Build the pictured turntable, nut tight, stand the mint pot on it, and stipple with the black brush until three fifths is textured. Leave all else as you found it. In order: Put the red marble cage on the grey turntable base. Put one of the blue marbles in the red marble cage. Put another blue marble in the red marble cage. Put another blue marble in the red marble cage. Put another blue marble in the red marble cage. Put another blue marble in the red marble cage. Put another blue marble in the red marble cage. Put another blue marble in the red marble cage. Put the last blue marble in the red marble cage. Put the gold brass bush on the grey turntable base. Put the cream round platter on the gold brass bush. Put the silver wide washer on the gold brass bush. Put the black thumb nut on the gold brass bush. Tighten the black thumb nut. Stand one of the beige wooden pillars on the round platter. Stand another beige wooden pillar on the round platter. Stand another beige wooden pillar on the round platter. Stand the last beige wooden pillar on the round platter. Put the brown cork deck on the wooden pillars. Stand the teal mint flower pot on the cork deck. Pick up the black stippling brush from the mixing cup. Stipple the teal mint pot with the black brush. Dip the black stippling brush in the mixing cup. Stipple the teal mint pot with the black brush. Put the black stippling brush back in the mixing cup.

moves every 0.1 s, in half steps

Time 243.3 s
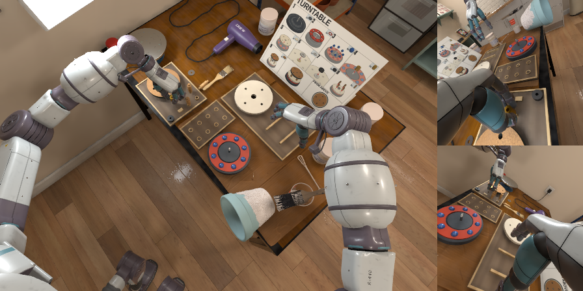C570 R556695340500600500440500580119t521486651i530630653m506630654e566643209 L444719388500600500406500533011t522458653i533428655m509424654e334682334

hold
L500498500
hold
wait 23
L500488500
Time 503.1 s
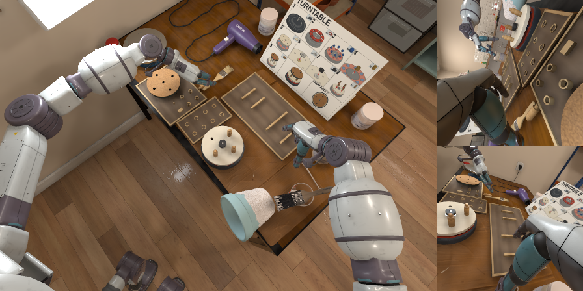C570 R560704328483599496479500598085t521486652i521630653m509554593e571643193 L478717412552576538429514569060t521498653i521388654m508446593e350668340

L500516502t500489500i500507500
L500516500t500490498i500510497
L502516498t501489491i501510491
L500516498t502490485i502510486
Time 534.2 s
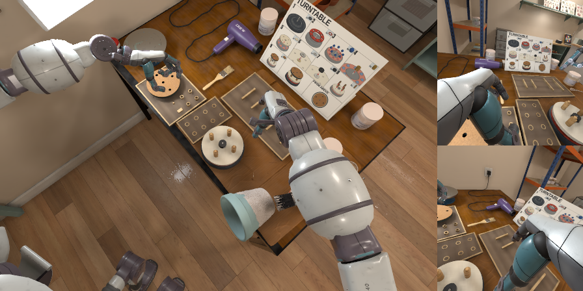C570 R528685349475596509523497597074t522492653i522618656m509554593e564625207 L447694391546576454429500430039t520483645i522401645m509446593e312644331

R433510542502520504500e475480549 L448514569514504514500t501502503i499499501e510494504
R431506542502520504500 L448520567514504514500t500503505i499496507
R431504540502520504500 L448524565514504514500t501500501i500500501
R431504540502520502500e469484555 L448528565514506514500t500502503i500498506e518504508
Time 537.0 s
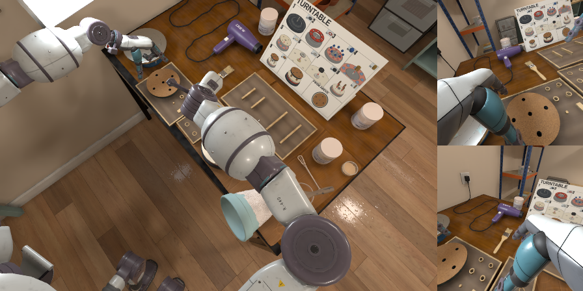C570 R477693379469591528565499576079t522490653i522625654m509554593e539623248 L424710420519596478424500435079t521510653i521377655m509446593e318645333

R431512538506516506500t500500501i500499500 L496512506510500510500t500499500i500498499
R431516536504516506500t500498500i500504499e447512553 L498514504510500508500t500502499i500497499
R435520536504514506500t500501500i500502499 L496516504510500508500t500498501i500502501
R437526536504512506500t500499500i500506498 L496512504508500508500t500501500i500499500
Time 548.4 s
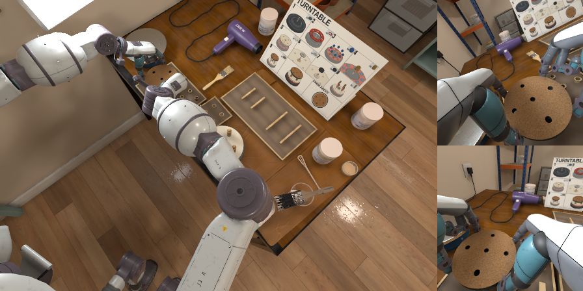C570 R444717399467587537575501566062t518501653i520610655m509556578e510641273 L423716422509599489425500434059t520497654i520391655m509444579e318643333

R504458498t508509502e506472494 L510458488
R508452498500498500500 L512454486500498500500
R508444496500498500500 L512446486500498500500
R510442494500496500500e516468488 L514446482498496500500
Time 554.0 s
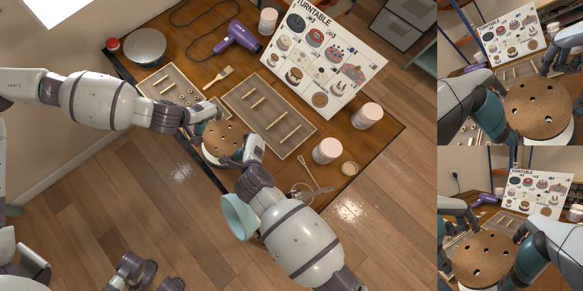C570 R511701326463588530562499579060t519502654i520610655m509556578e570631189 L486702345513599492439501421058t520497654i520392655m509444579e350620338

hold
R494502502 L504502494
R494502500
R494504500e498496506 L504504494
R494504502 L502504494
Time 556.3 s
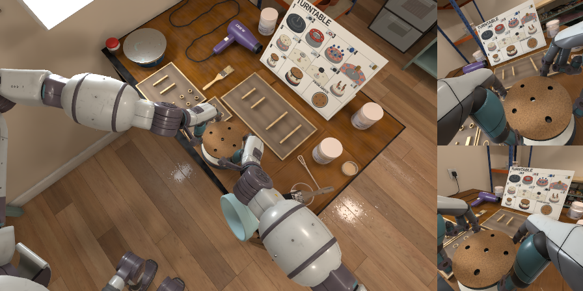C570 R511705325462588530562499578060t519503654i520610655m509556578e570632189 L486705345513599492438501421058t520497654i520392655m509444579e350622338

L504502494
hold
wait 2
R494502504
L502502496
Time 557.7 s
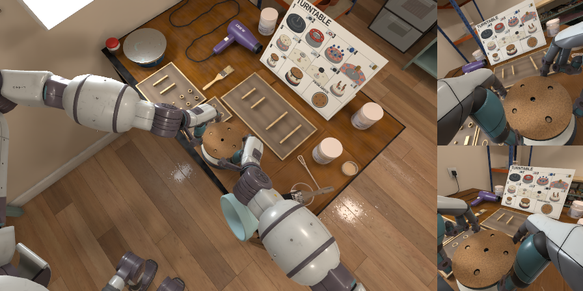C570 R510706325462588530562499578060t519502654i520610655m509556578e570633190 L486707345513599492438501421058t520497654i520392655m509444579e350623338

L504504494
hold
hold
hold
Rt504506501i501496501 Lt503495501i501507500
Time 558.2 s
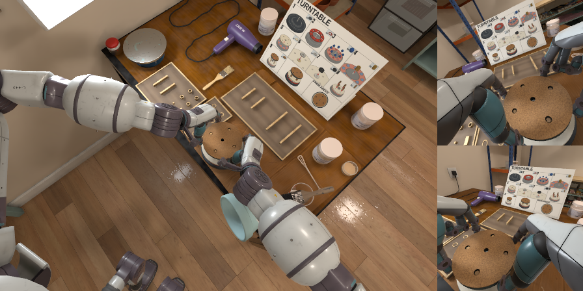C570 R510706325462588530562499578060t519502654i520610655m509556578e570633190 L486707345513599492438501421058t520497654i520392655m509444579e350623338

Rt501502500i500499500 Lt501498500i500502500
Rt500501500 Lt500501500i500499500
Rt503497499i501505499m500498515
Rt504502500i502500500m500498513 Lt501501500i501500500
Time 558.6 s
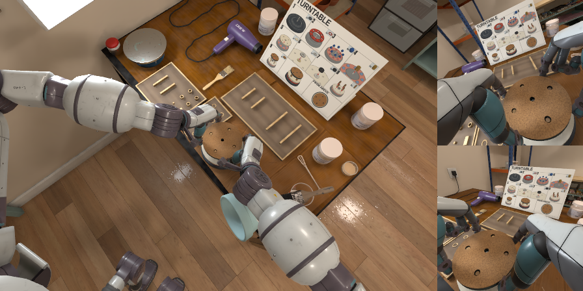C570 R510706325462587531562499578062t517501654i519611655m509556579e570633190 L486707344513599492438501421060t519498654i519390655m509444579e351623338

Rt505506501i503497501m500499506 Lt501501500i501500500
Rt503504501i501497501m500501496 Lt501502500
Rt500501500i499499500m500500496 Lt501506500i501496501m500500501
Rt499499500i499501500 Lt502510500i502490501m500501507
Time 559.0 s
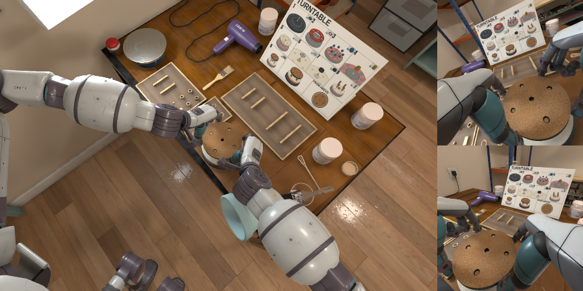C570 R510706325462587531562499578063t519500653i521613655m509554586e570634190 L486707344513599492438501421065t519501653i519387655m509444579e351623338

Rt499499500 Li503488500
Rt500498500i500502500 Lt502503500i503490499m500500507
Rt500498500 Lt501499500i501498500m500500507
Rt500496500i500503500 Li499502500m500500507
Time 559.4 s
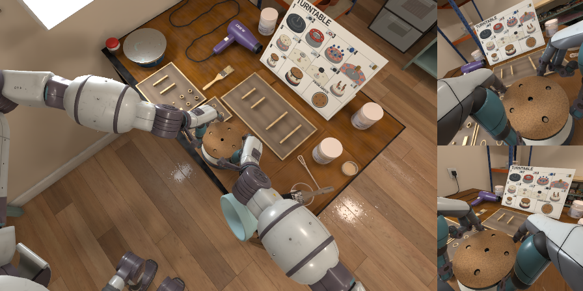C570 R510706326462587531562499578066t518498653i520615655m509554586e570634190 L486707344513599492438501422078t521508653i523374654m509445587e351623338

Rt501495500i500507500m500500502 Lt500499500
Rt502496500i501507500m500500504
Rt503498500m500500505
Rt502498500i501503499m500500504 Lt500502500i500493498
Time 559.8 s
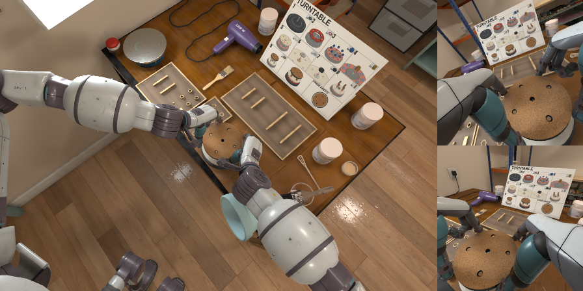C570 R510706326462587531562499578075t519493653i521622655m509554590e570634190 L486707344513599492438501422073t521507653i521381656m509445592e351623338

Rt502495499i501505498m500500503 Lt500505499i500488497
Rt502495499 Li500487496
Li500493498
Li501500500
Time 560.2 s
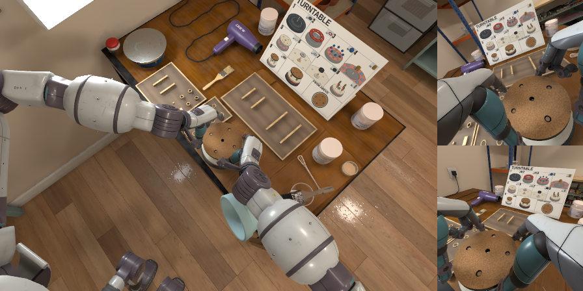C570 R510706326462587531562499578079t521488652i522622655m509554593e570634190 L486707344513599492438501422084t521512652i521369652m509445592e351623338

Ri500506498
Li500502501
hold
hold
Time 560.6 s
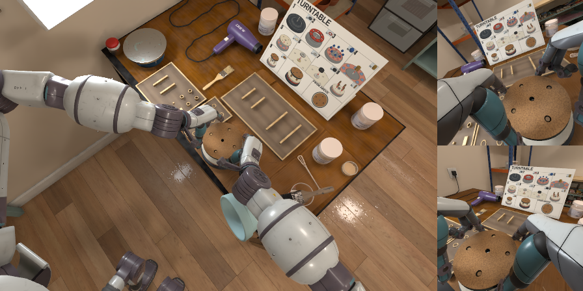C570 R510706326462587531562499578081t522488652i522623655m509554593e570634190 L486707344513599492438501422082t521512652i522373654m509445592e351623338

hold
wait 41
R500498500 L500496500
R500492500t500503501i500502499 L500490500t500498501i500501501
R500486500t500499500i500505498 L500484500t500501500i500499500
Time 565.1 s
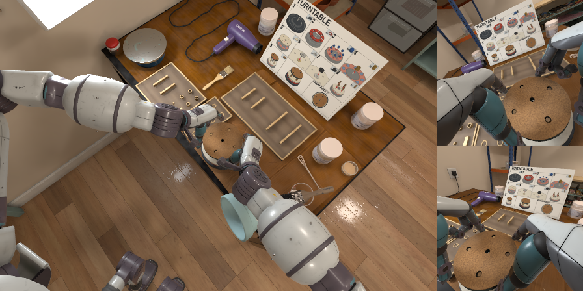C570 R510705326462587531562499578079t522489652i522622655m509554593e570633190 L486706344513599492438501422082t521512653i521373654m509445592e351623338

R500480500t500502501i500503499 L500482500t500498500i500501500
R500476500t500498500i500507498 L502476500t500502499i500498499
R500474500t500502501i500504499e498480498 L502474500t500501500e498482496
R498474500t500498499i500506498 L500474500t500503499
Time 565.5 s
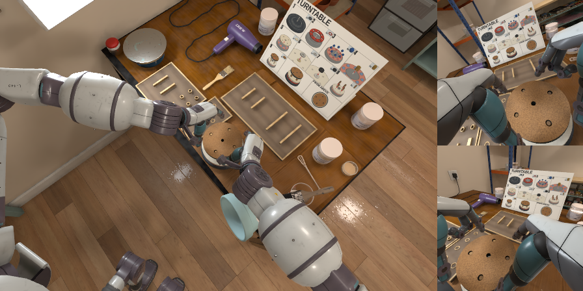C570 R510702326462587531562499578081t522488652i522626654m509554593e570631189 L486702344513599491438501422083t521512652i521372653m509445592e350621338

R498478500i500504499 L500478500
R500486500 L500486500
R502492500 L500492500
R500496500 L500496500
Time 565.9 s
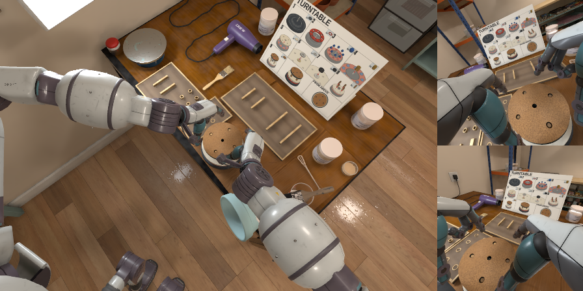C570 R510698326462587531562499578085t522486652i522629653m509554593e570629189 L486699344513599492438501422085t521514652i521371653m509445592e350619337

R500498500
hold
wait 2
R500498500 L500498500
R500490500 L500490500e492522504
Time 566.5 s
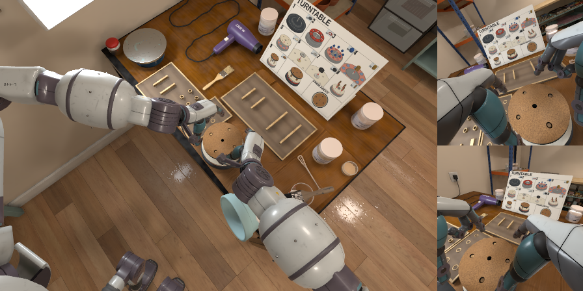C570 R510698326462587531562499578085t521486651i522630653m509554593e570629189 L486698344513599492438501422085t521514651i521371653m509445592e350619337

R500478500e508542490 L500476500e488540508
R500466500e508552488 L498468500e486540508
R502458500e504538488 L500454502e488524504
R502450498e500516492 L500452498e492516500
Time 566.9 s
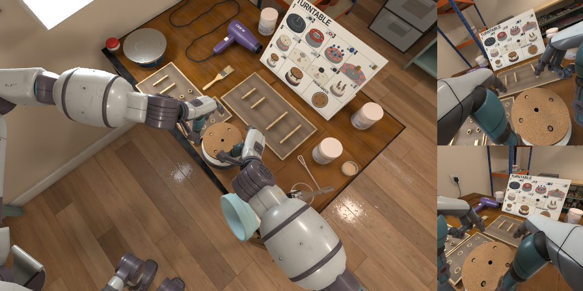C570 R510691326462588531562499578085t521486651i522630653m509554593e571635187 L486692344513599492438501422085t521514651i521371653m509445592e347625339

R500440500502500500500e498512492 L500442500e494514500
R500444500e498504494 L500444500e496506498
R500456500e496494498 L500456502e498494496
R500462500e496488498 L500462500e498490496
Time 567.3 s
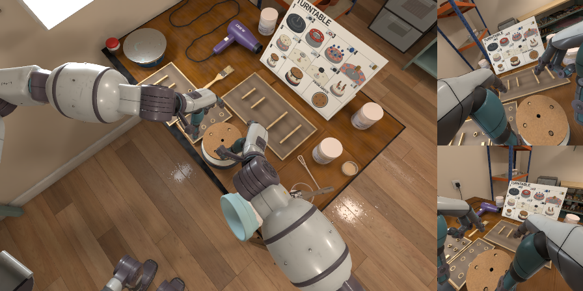C570 R510680325463587531562499578085t521486651i522630653m509554593e570636186 L486681344513599491438501422085t521514651i521371653m509445592e346626338

R500458502e494486498 L502456500e500488496
R500454500e494484500 L502452500e500486496
R500456500e494484500 L500456500e500484496
R500458500e494484498 L500458500502500500500e500484496
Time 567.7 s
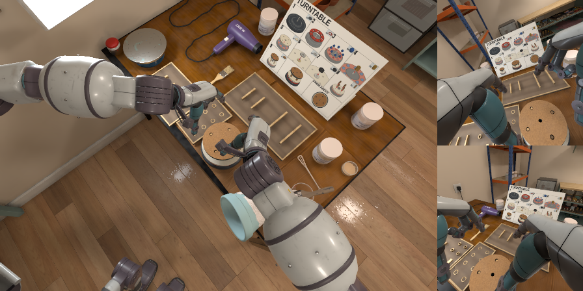C570 R510671326463587531562499578085t521486651i522630653m509554593e569632186 L486672344513599492438501422085t521514651i521371653m509445592e347623337

R500454500e494480498 L500456500e500482494
R500450500e492478498 L502450500e500480494
R500448500e492478498 L500448500e500480492
R500450500e492476500 L500450500e500478492
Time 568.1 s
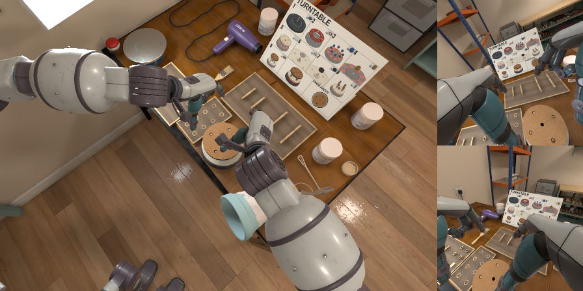C570 R510661326462587531562499578085t521486651i522630653m509554593e568628185 L486662344513599492438502422085t521514651i521371653m509445592e347619336

R500452500e492476500 L500452500e500478492
R498460500500500498500e492478498 L500460500e500480492
R498458500e490480498 L500458500e500480490
R500456500e488478496 L500456500e500480488
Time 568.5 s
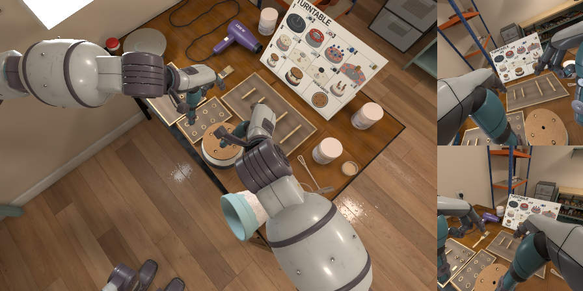C570 R510652326463588531562498578085t521486651i522630653m509554593e566624185 L486653344513599492438502422085t521514651i521371653m509445592e347615334

R500454500e486480496 L500454500e502480486
R500456500e484484496 L500456500e504484484
R500464500e482488496 L500464498e504490482
R500476500e480492492 L500476500e502494480
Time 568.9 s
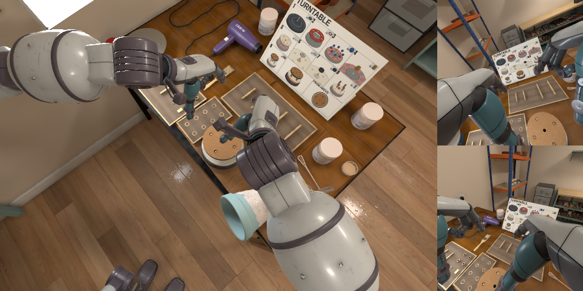C570 R510644326463588531562498578085t521486651i522630653m509554593e563620185 L486645344513599492438502422085t521514651i521371653m509445592e348612331

R500490500500500502500e480506494 L500490500498500500500e504508480
R500502500e484522498 L500502500e506524486
R500510500 L500512498
R500504502500500500500
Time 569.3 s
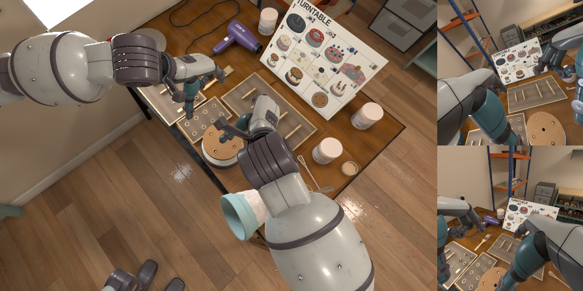C570 R510643325462587531562499578085t521486651i522630653m509554593e560623184 L486644344513599491438501422085t521514651i521371653m509445592e349615328

hold
hold
hold
hold
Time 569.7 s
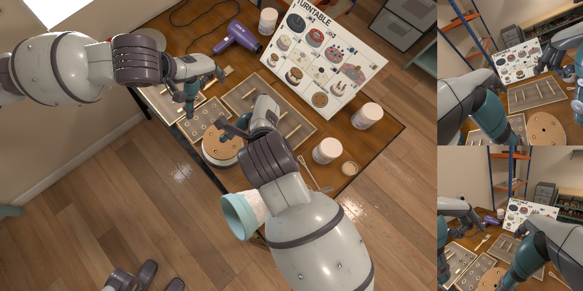C570 R510643326462587531562499578085t521486651i522630653m509554593e560623184 L486644344513599491438501422085t521514651i521371653m509445592e349615328

hold
hold
hold
hold
hold
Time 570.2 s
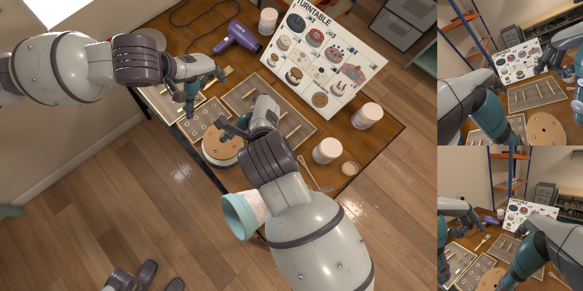C570 R510643326462587531562499578085t521486651i522630653m509554593e560623184 L486644344513599491438501422085t521514651i521371653m509445592e349615328

hold
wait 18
Li502500500m499501504
Li505499501m498495525
Li508499501m498477549
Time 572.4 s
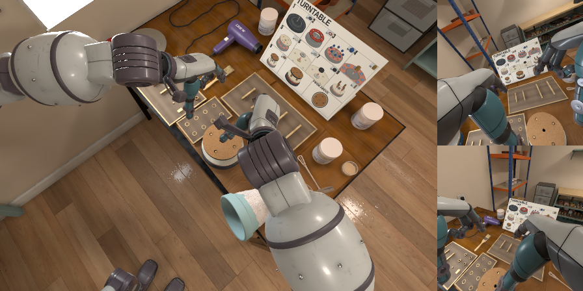C570 R510643326462587531562499578085t521486651i522630653m509554593e560622184 L486644344513599491438501422084t521514651i523371653m508446599e349615328

Li508499501m500440555
Li508500500m502430537
Lm502453513
Lm502475501
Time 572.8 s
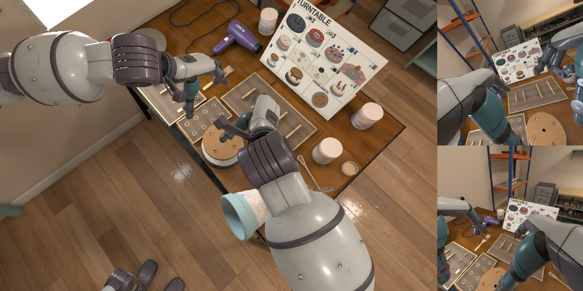C570 R510643326462587531562499578085t521486651i522630653m509554593e560622184 L486644344513599491438501422117t521514652i533373655m508379655e349615328

Li501497499
Lm500494500
Ri501500500m499500503
Ri505500501m499503521
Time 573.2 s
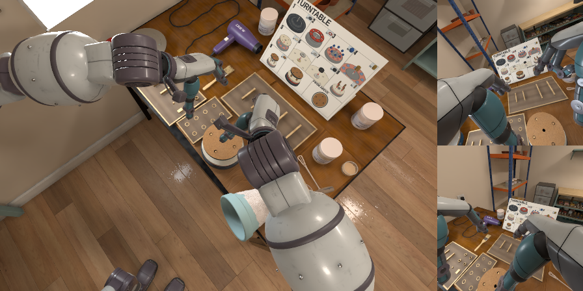C570 R510643326462587531562499578085t521486651i522629653m509554593e560622184 L486643344513599491438501422119t521514651i534373655m509370655e349615328

Ri508500501m498526548 Li500497499
Ri508500501m500554555
Ri507500500m501566540
Rm502553515
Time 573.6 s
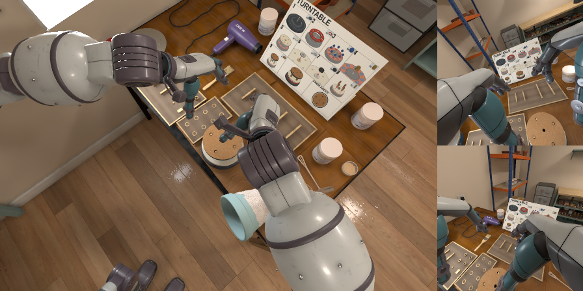C570 R510643326462587531562499578108t521486651i531629654m508601652e560622184 L486643344513599491438501422119t521514652i534372654m509370655e349615328

Rm502529502
Rm501512499
hold
Rt500499500 B500500494
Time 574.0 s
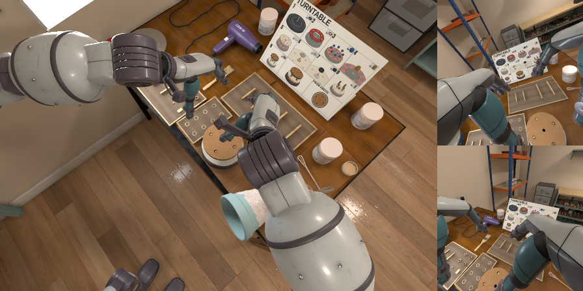C570 R510643326462587531562499578119t522487652i533625655m509629654e560622184 L486643344513599491438501422119t521514652i534372654m509370655e349615328

B500500479
B500500459
L504500498 B500500443
B500500434
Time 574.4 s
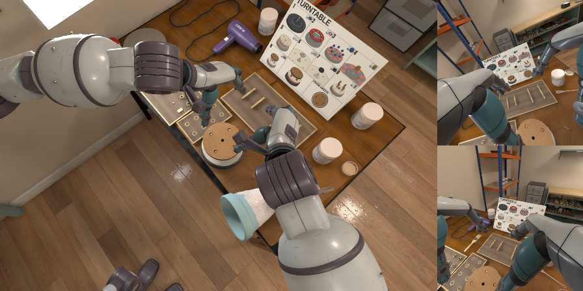C570 R520643317465588533568499573119t522486652i533624655m509630654e560622169 L498644337513599490432501427119t521514652i534372654m509370655e364615332

B500500433
B500500439
B500500452
B500500470
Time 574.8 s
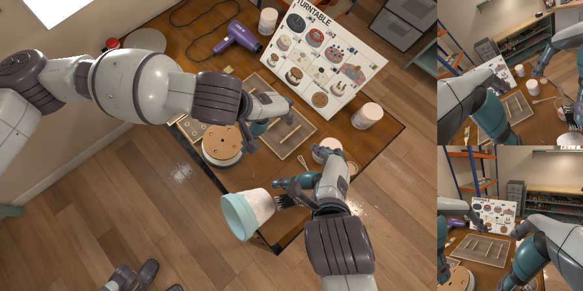C570 R546643290472587540581499559119t522486652i533624655m509630654e557622140 L528643313510599488419501441119t521514652i534372654m509370655e392615335

hold
hold
hold
hold
